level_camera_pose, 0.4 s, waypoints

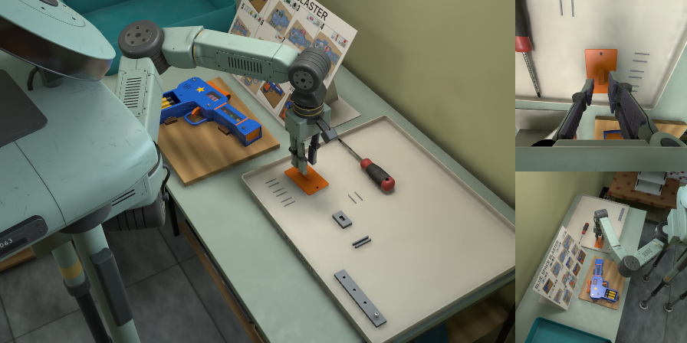R 84 942 973, 0 100 1, -82 0 -57, 24. Base. Camera 1004, -2 71 71, 100 3 0
R521735493500600501418500443024 B500500500

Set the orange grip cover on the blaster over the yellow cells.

R521744493
